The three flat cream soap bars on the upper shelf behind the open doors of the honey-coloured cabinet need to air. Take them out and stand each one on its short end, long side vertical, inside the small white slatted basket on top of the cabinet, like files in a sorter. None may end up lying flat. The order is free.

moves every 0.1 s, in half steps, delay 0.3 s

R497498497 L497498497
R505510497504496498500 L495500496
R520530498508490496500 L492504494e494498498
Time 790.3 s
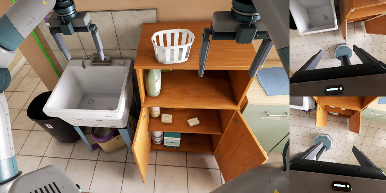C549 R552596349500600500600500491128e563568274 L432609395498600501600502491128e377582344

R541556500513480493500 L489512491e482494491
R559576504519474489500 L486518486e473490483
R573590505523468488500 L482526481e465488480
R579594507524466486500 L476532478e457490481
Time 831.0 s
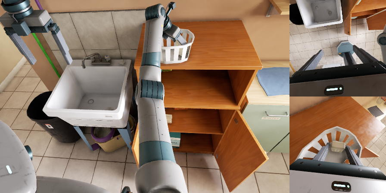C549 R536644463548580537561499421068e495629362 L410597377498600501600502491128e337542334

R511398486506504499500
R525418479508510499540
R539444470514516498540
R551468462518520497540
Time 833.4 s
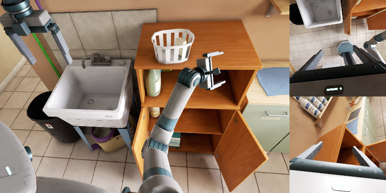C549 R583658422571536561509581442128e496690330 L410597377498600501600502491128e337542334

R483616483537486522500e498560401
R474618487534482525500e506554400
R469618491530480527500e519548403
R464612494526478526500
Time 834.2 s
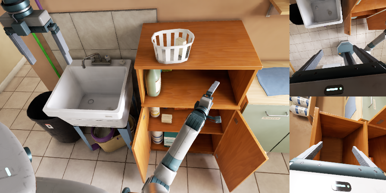C549 R578698417552522582489598481128e496712295 L410597377498600501600502491128e337542334

hold
hold
hold
hold
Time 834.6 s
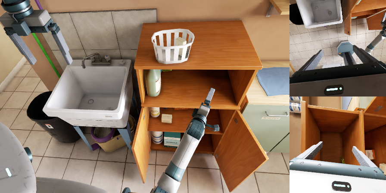C549 R574708417544520587483598487128e500715288 L410597377498600501600502491128e337542334

R501502498 L500502497
R501508498e502508504 L500508497e500512503
R500516497e502518504 L500516497e500522503
R500524497e499528504 L500524497e503530503
R500532497e499534504 L503530497e503536503
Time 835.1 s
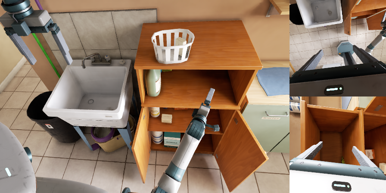C549 R574708417544520588483598487128e500715287 L410597377498600501600502491128e337542334

R501540498e501540506 L503538497e503544503
R501546498e502546504 L503546497e500550503
R501554498e500550503 L500554497e499554504
R500560497e502550501 L500562497e498558506
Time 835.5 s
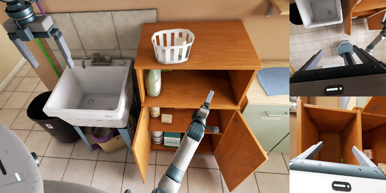C549 R574714417544520588483598486128e500721287 L410603377498600501600502491128e337548334

R500558497e500550500 L500560497e498556506
R500552497e500550503 L500554497e499554504
R501548498e501550506 L501548496e502552501
R501550498e502552504 L503550497e502554504
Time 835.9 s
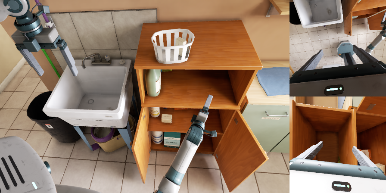C549 R574723417544520588483598486128e500727287 L410612377498600501600502491128e337555334

R501550498e502550504 L503550497e502554504
R500548497e502550504 L501548498e502552504
R500548497e500550503 L500548497e500552503
R500546497e499550504 L500546497e502552501
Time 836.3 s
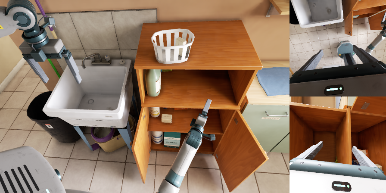C549 R574732417544520588483598487128e500736287 L410622377498600501600502491128e337565334

R500550497e501550506 L500548497e500554503
R501548498e501550506 L500548497e500552503
R501548498e502550504 L503548497e502552504
R500550500e502550504 L503550497e500552503
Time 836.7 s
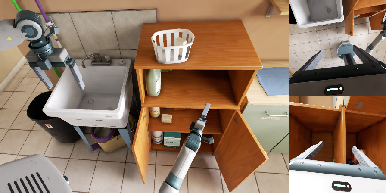C549 R574741417544520588483598486128e500745287 L410630377498600501600502491128e337574334

R498550499e500550503 L503550497e500552503
R500550497e500550503 L500550497e500552503
R500548497e500550503 L500548497e500552503
R501546498e501550506 L500546497e500552503
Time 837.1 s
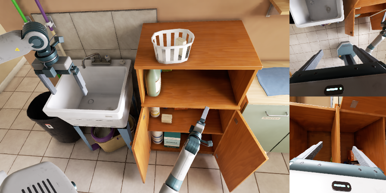C549 R574750417544520588483598486128e500754287 L410639377498600501600502491128e337583334

R501550498e502550504 L500550497e500554503
R501550498e502550504 L501550498e500554503
R500550497e500550503 L501550498e500554503
R500546497e499550504 L501548498e502552501
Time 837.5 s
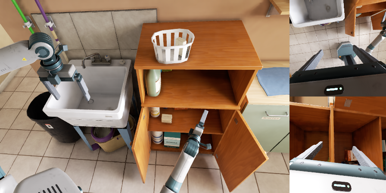C549 R574759417544520588483598486128e500763287 L410648377498600501600502491128e337592334

R500548497e500550503 L500550497e500554503
R501548498e502550504 L500548497e500552503
R500548500e502550504 L500546497e500552503
R500548500e502550504 L503548497e502552501
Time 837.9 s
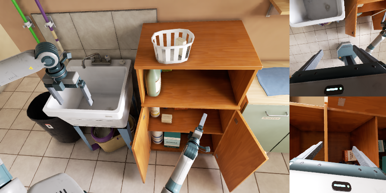C549 R574768417544520588483598486128e500772287 L410657377498600501600502491128e337601335

R500550500e500550503 L503550497e502554501
R501550498e500550503 L501552498e500554503
R500550497e500550503 L500550497e500554503
R500548497e500550503 L500548497e500552503
